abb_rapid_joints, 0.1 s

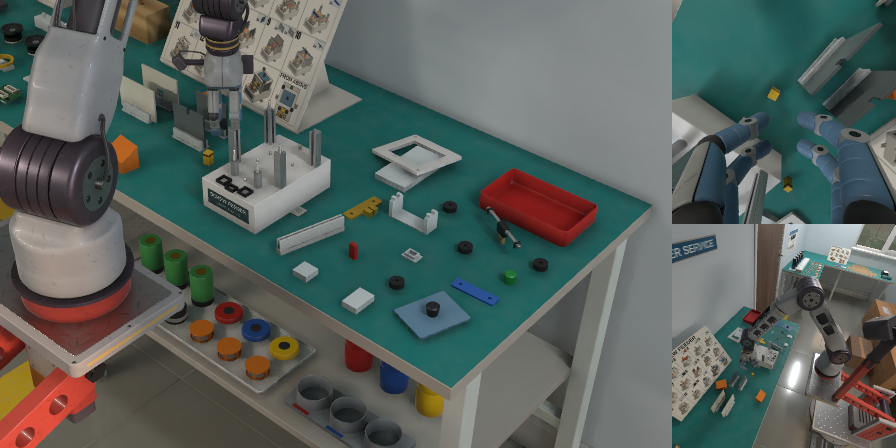R joints -19 33 112 0 35 -23, 785 171 82, 1 0 -100, 74 67 1, 30, tips 18 -23 147, 18 23 146, -18 23 146, -18 -23 146. Torso joints 355. Base. Camera -389 -1053 1100, 62 51 -59, 64 -76 2
MoveAbsJ [-19.4,33.0,112.1,0.0,34.6,-22.6], vmax, fine, tool0;
g_MoveTo 30.3;
Set_thumb [18.4,-23.2,146.5];
Set_index [18.4,23.0,146.3];
Set_middle [-18.4,23.0,146.3];
Set_ring [-18.4,-23.0,146.3];
Set_torso [355.0];
Set_base [0.0,0.0,0.0];

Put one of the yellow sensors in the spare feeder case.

MoveAbsJ [-20.1,31.9,114.0,-0.7,34.1,-31.3], vmax, fine, tool0;
g_MoveTo 30.5;
Set_index [18.4,23.4,146.4];
Set_middle [-18.4,23.4,146.4];
Set_ring [-18.4,-23.3,146.4];
Set_base [0.0,0.3,0.0];
